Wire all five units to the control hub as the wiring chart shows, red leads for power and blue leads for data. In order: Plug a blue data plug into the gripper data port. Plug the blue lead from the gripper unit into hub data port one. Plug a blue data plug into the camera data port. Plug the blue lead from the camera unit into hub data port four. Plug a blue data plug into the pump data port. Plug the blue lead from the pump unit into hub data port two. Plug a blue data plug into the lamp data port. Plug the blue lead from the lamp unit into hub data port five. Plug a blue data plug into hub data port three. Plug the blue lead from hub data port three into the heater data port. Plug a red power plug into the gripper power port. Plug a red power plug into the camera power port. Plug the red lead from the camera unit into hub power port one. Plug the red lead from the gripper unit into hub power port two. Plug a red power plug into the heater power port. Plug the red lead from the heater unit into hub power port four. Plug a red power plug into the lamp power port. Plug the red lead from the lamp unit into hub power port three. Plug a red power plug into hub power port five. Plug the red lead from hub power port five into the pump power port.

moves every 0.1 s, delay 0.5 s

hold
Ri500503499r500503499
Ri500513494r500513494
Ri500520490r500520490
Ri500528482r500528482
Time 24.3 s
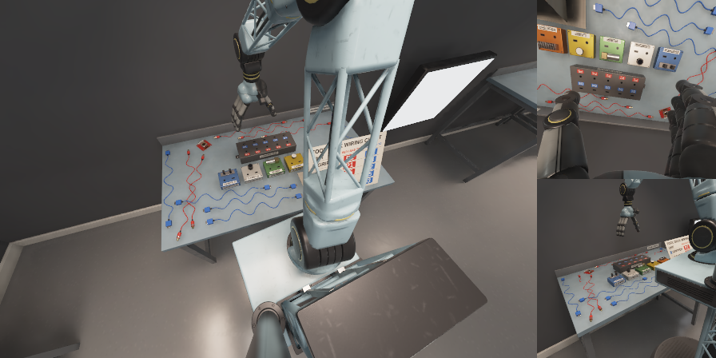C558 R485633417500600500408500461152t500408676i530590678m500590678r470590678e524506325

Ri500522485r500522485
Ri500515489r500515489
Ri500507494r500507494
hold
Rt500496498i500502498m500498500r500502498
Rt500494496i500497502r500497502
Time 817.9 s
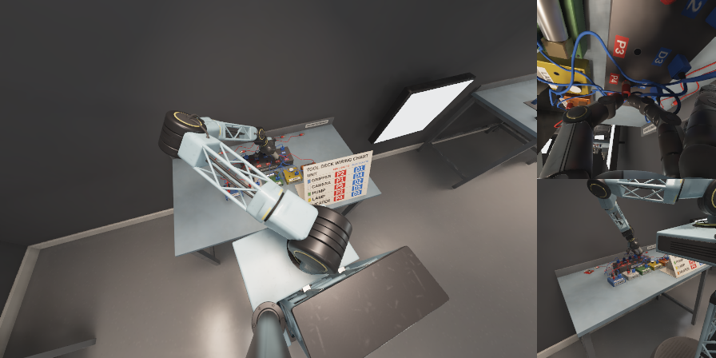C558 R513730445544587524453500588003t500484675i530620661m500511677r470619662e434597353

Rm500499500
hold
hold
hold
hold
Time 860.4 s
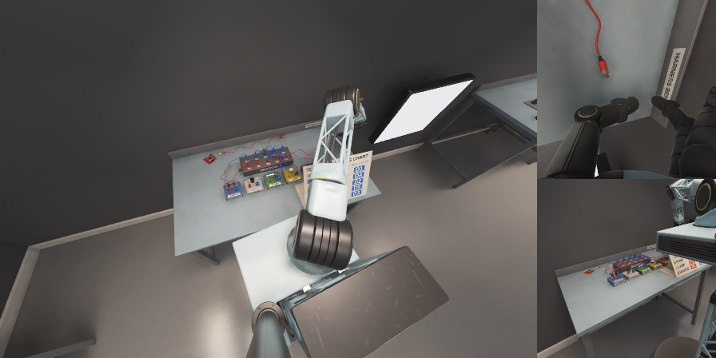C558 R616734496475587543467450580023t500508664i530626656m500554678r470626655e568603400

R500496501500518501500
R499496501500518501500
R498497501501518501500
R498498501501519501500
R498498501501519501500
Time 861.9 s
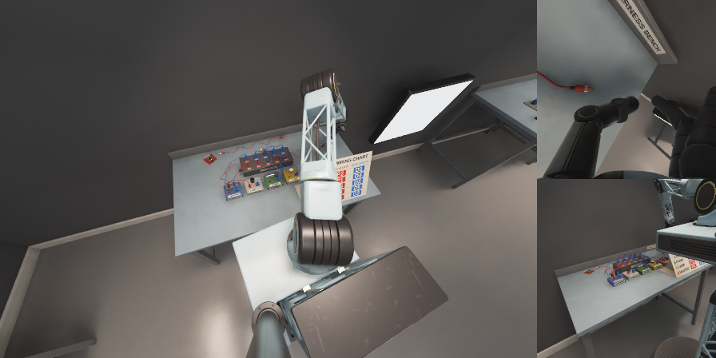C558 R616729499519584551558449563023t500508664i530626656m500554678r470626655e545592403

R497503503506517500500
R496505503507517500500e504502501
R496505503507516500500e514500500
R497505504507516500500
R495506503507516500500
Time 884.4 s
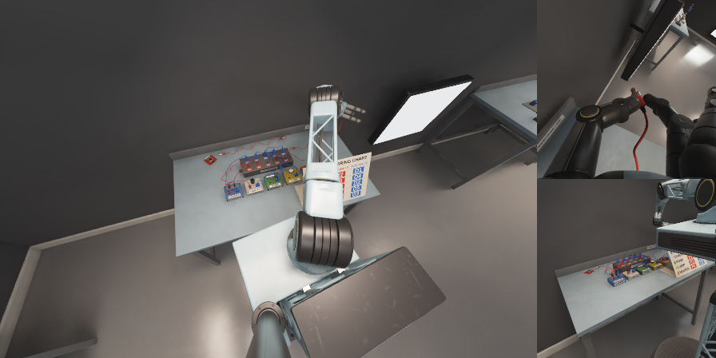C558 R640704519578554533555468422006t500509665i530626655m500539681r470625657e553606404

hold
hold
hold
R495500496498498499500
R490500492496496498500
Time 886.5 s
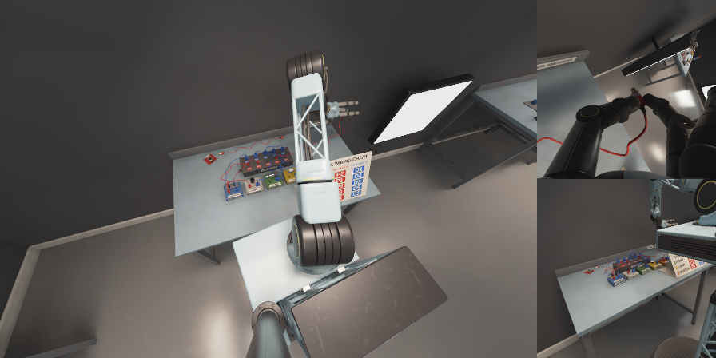C558 R616695499571555543569435469006t500509665i530626655m500539681r470625657e529575397

R476500482490490495500
R477500482490490495500
R476501482491490495500
R476501481492490495500
R476502480493491495500
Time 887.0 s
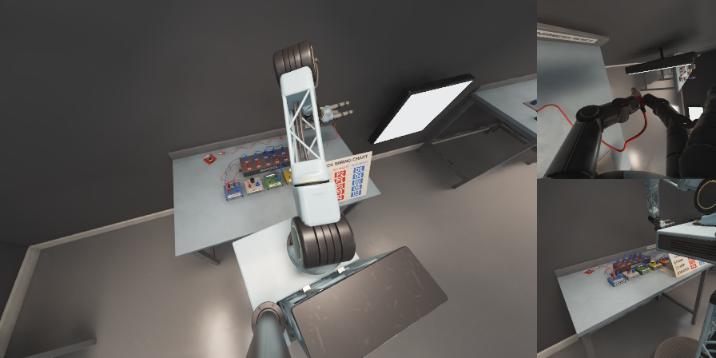C558 R604696490568557546566425495006t500509665i530626655m500539681r470625657e519568393

R477503479494491495500
R476503479495491495500
R477503479495491496500
R477503479494491496500
R477503479494490495500
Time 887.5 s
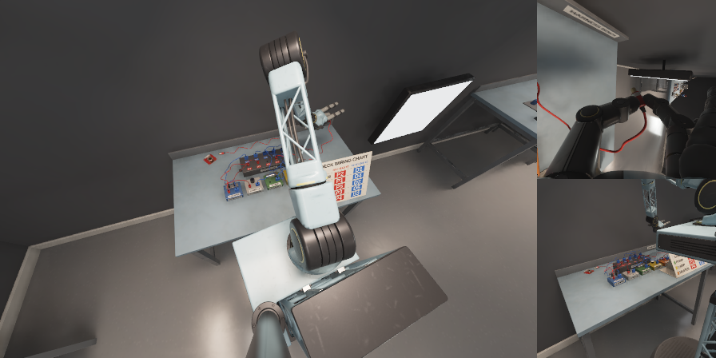C558 R590696480564559549557421520006t500509665i530626655m500539681r470625657e510561388

R476503479495490495500
R475504479495491495500
R476504479495491495500
R477503481495491495500
R487501488496495497500
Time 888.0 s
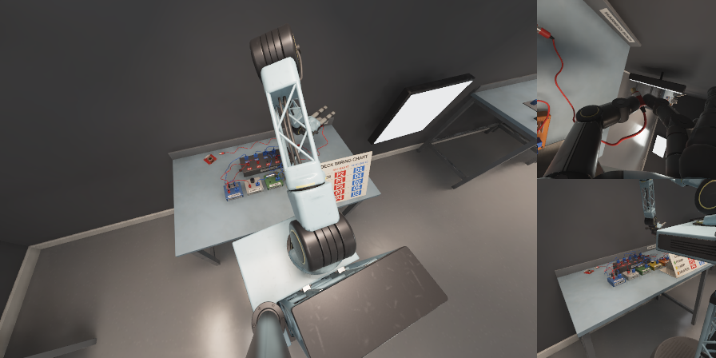C558 R578697469560559554545419537006t500509665i530626655m500539681r470625657e504556384

R495501496
R500501500500500500500
hold
hold
hold
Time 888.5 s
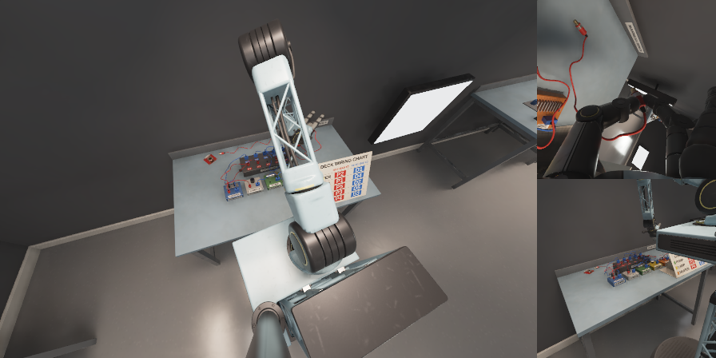C558 R565699458556558559529420552006t500509665i530626655m500539681r470625657e498553379

hold
R491501491498496498500
R480502482495492496500
R475502478495490495500
R475503479495490495500
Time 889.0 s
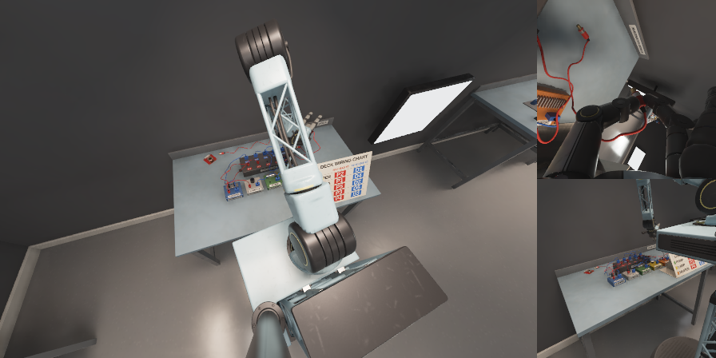C558 R563699457556558559528420553006t500509665i530626655m500539681r470625657e496553379

R477504479495491495500
R476503479494491495500
R476502479494490495500
R476503480495490495500
R477504480495491495500
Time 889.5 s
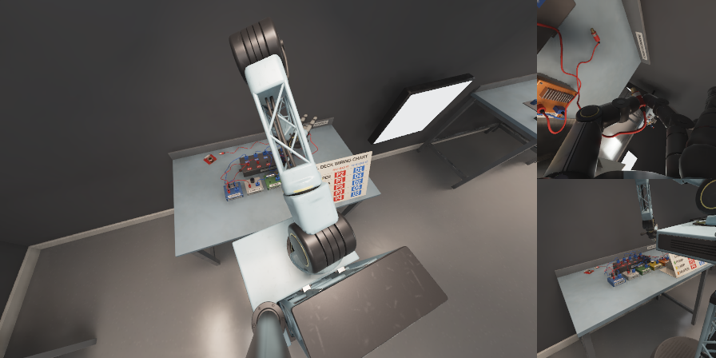C558 R558700453553559561521421558006t500509665i530626655m500539681r470625657e493552376

R477504480495491495500
R478504478495490495500
R481506477494490495500
R486510475494490496500
R489513474493490496500e496503500
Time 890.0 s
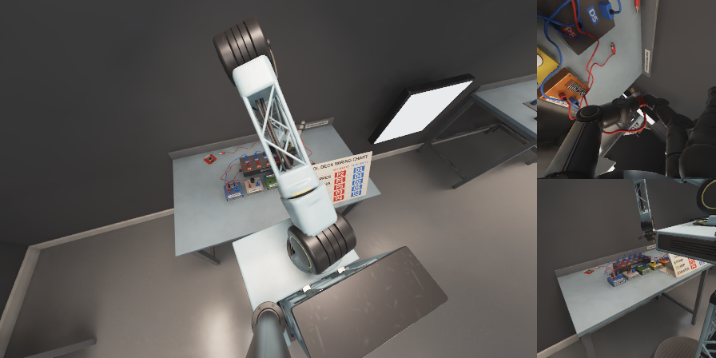C558 R544702440547561565500427568006t500509665i530626655m500539681r470625657e485550371

R491514473493490496500
R491513473494489496500
R491513472494489496500
R491514472493489496500
R491514473493489496500
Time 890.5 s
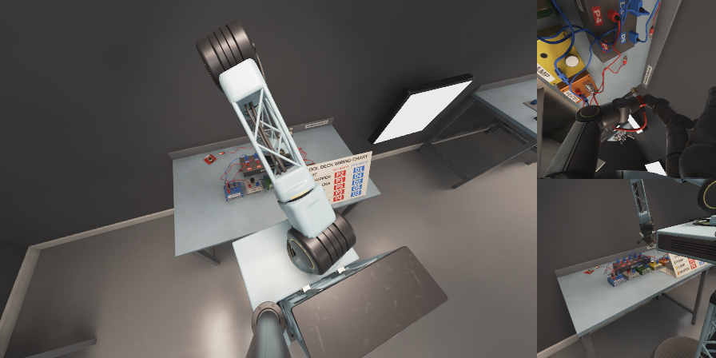C558 R533705429540563566480435574006t500509665i530626655m500539681r470625657e477550366

R492514474494490496500
R494515476494491496500
R498517478495492496500
R505520486496494498500
R511525492497497499500
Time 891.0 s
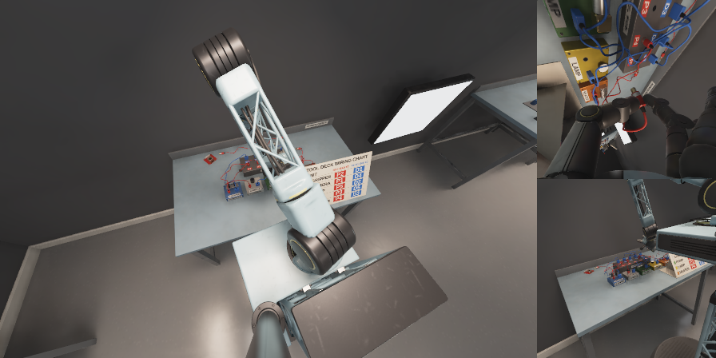C558 R528711415533567566463445575006t500509665i530626655m500539681r470625657e473554367

R515527497498498499500
R515527497
R512526498
R509525500500499500500
R506521501
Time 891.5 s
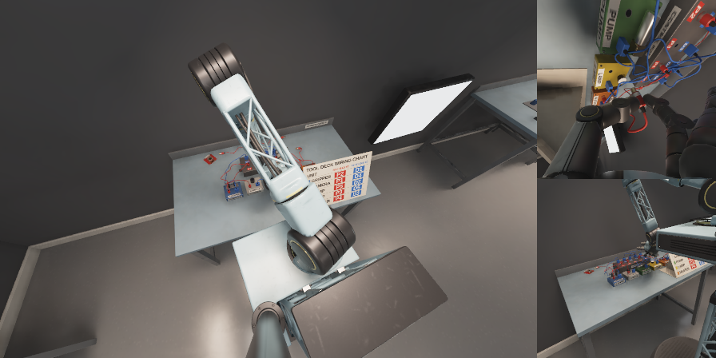C558 R525720403527572564446456572006t500509665i530626655m500539681r470625657e468563370

R503515501
R502507500
hold
hold
R500500500
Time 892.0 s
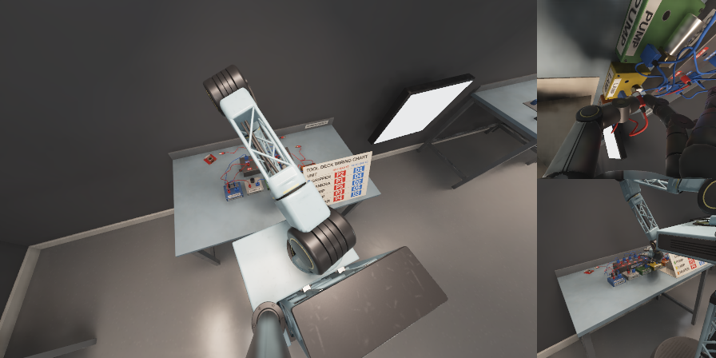C558 R532734401526573563444459572006t500509665i530626655m500539681r470625657e470580380

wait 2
R501501501
R501502502
R502503503
R502503503500501499500
R503504503501501499500
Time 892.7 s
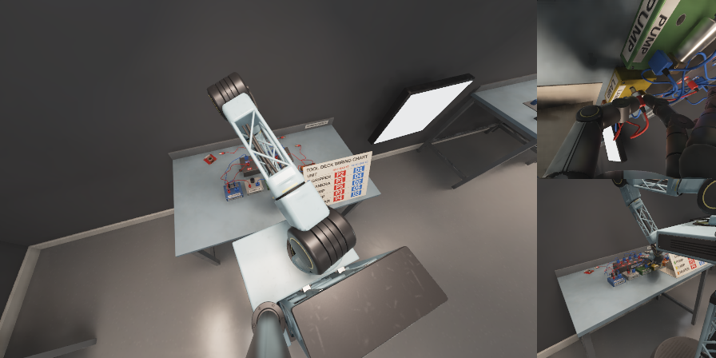C558 R533740401526573563443459571006t500509665i530626655m500539681r470625657e470585383

R503504503
R503503504
R504501505
R504500506500500499500
R503500506
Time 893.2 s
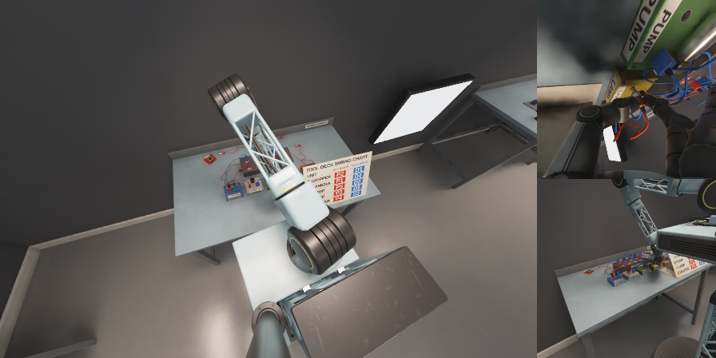C558 R534741402526573563443459571006t500509665i530626655m500539681r470625657e470587383

R503500505
R503499504501500500500
R503498504
R502499503
hold
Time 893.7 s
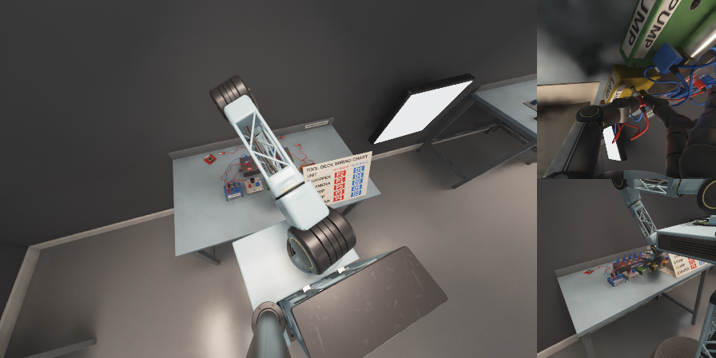C558 R536742405528572563443459571006t500509665i530626655m500539681r470625657e471588384

R501500500
hold
hold
hold
R501500499
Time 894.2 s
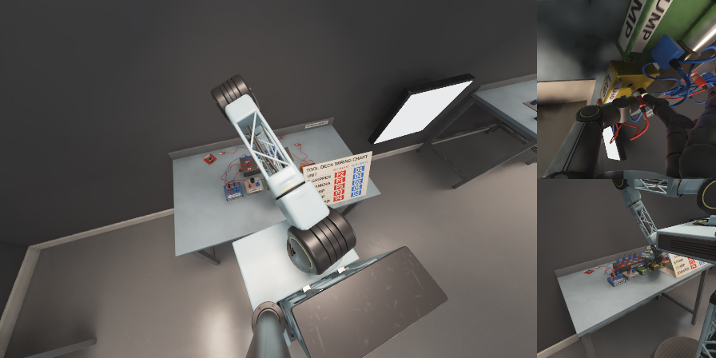C558 R537742407528572564443459571006t500509665i530626655m500539681r470625657e472588385

R501501498498500501500
R500502498
R500502500
R499502500
hold
R500501500
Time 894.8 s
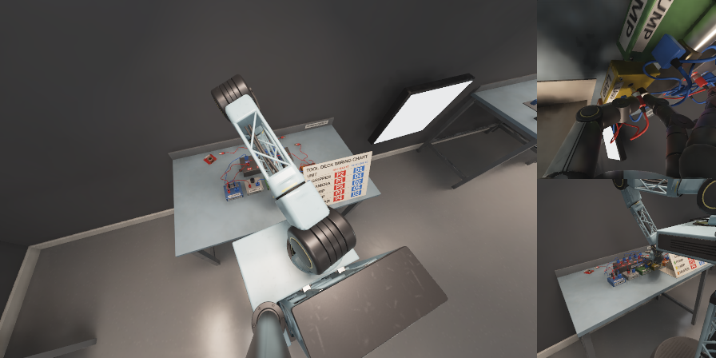C558 R537742407528572564443459571006t500509665i530626655m500539681r470625657e472588385

R501501500
R500502500
hold
R500501500
hold
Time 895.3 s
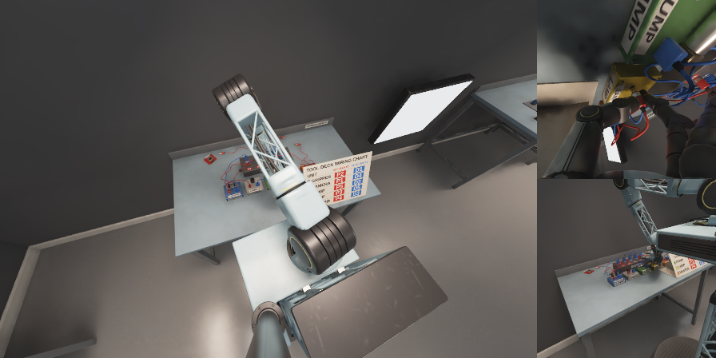C558 R537743406527573563443460572006t500509665i530626655m500539681r470625657e473588385

R500501500
R500501500
R500501500
R500501500t500501496
R500501500t500499495
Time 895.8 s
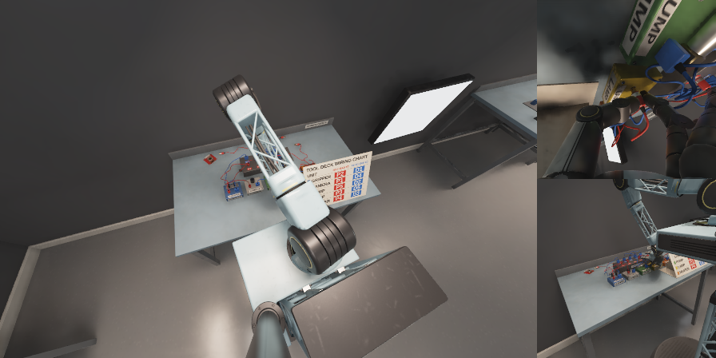C558 R537744407527573563443460572006t500509665i530626655m500539681r470625657e473589386

R500502500t500499494
hold
Rt500500498
Rt500502502
hold
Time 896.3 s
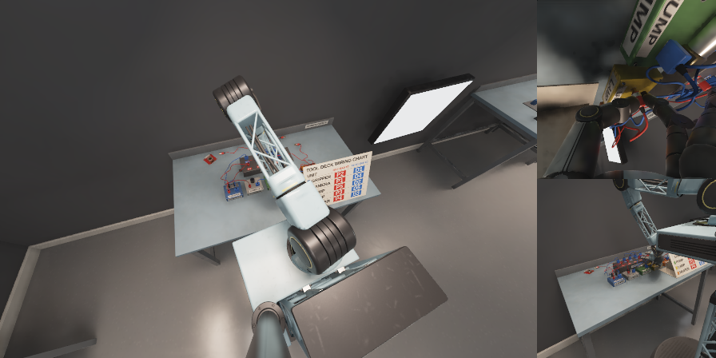C558 R537744407527573563443459572006t500509664i530626655m500538681r470625657e473589386

hold
hold
hold
hold
hold
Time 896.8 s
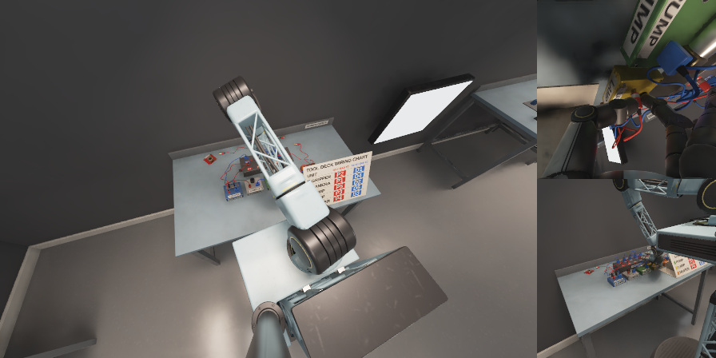C558 R537744407527573563443459572004t500507661i530626655m500534681r470625657e473590386

hold
R500500500499500499500
R499500500499500497500
R499499500498500495500
R499499501498500494500
R498500501498500493500
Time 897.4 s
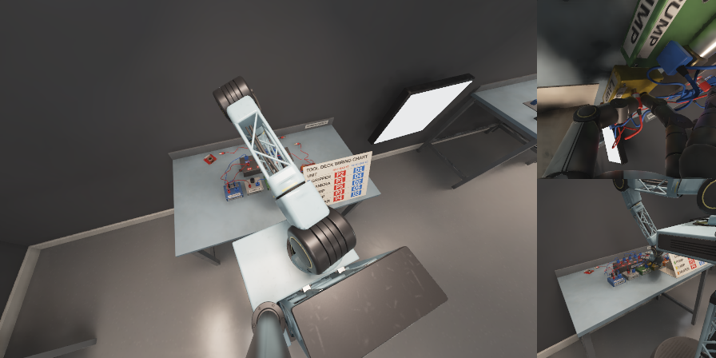C558 R537744407527573563443459572004t500507663i530626655m500534681r470625657e473590386

R499500501498501493500
R498500500498501494500
R498500500498500494500e485503489
R499501500499500495500
R499501500499500497500
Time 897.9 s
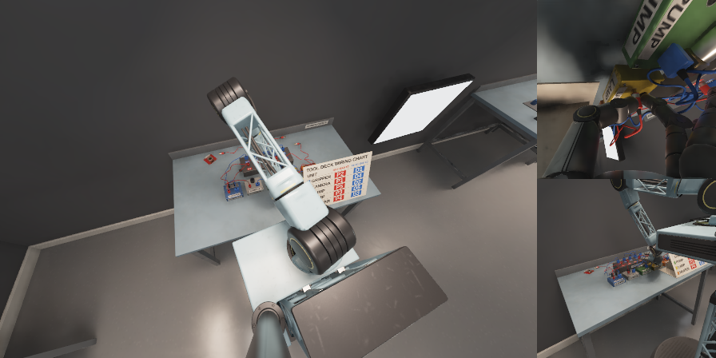C558 R537744407531573561441465572004t500507664i530626655m500534681r470625657e468590383

hold
hold
R501501500
hold
hold
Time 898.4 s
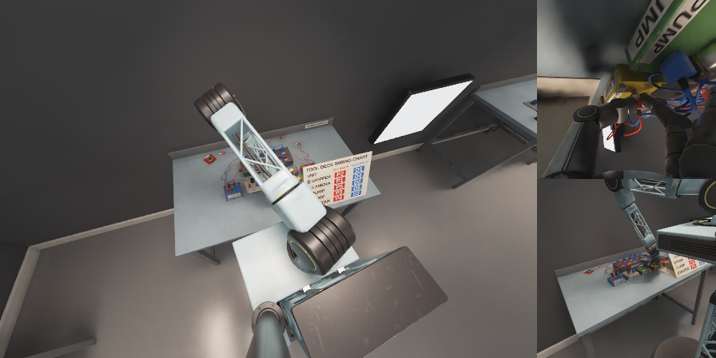C558 R536744407539571559438473574004t500507664i530626655m500534681r470625657e459591377

hold
Rr500494505
Rr500486512
Rr500488510
Rr500487509
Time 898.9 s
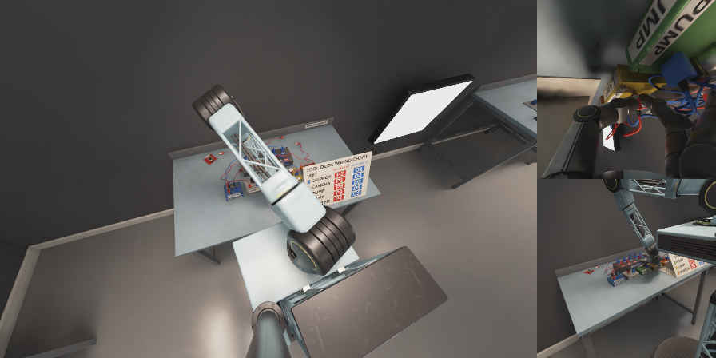C558 R536744407540571559437474574003t500507663i530626655m500534680r470625657e458591376

Rr500484510
Rr500484510
Rr500483509
Rr500483508
Rr500487506
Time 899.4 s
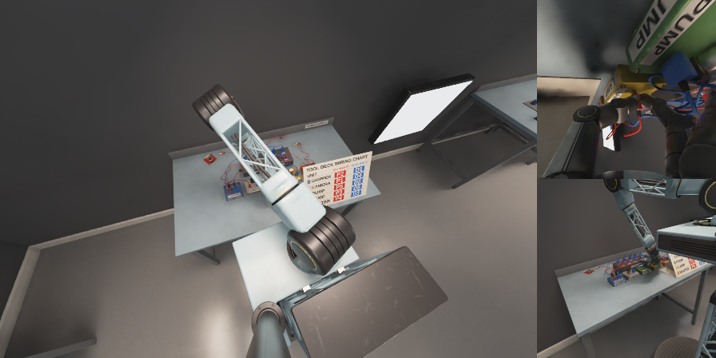C558 R536744407540571559437474574003t500507663i530626655m500534680r470614666e458592376

Rr500489504
Rr500492502
hold
Rr500507497
Rr500504498
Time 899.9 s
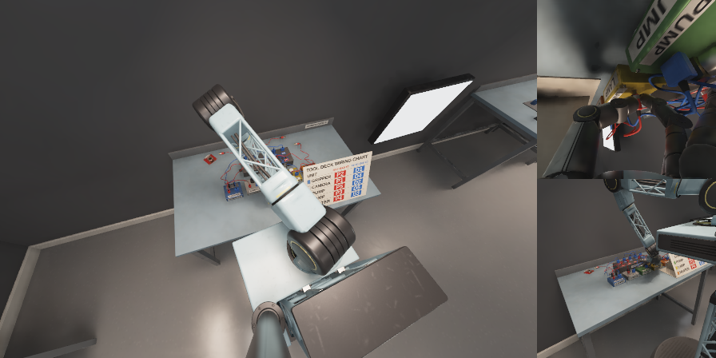C558 R536744407540571559437474574003t500507663i530626655m500534680r470591679e458592376

Rr500484504
Rr500482505
Rr500482504
Rr500490501
Rr500493500
Rr500494500
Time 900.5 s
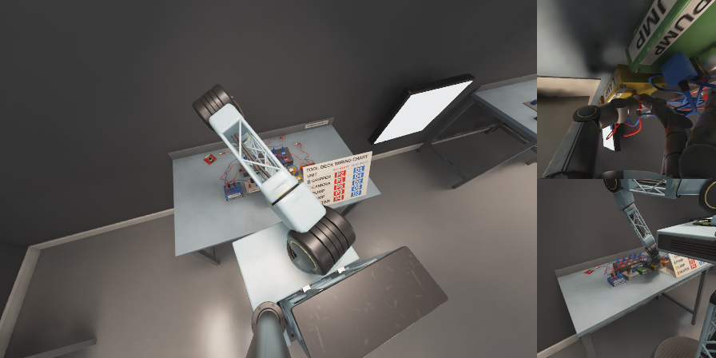C558 R536744407540571559437474574003t500507663i530626655m500534680r470584682e458592376

hold
hold
hold
hold
hold
